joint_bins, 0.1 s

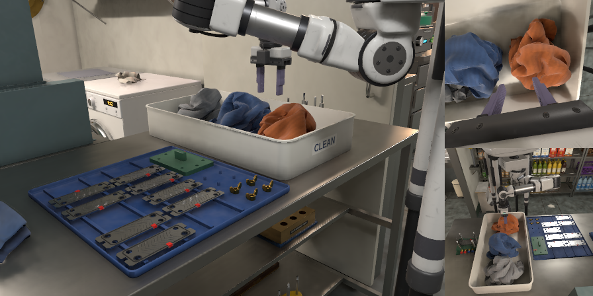R joints -26 106 81 127 72 87 9, 530 -239 193, 1 0 -100, -94 34 -1, 56. Torso joints 657. Base. Camera 205 821 403, 39 -86 -33, -91 -40 -3

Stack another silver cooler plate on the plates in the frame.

111 125 126 135 130 129 138 130 128 128 128 128
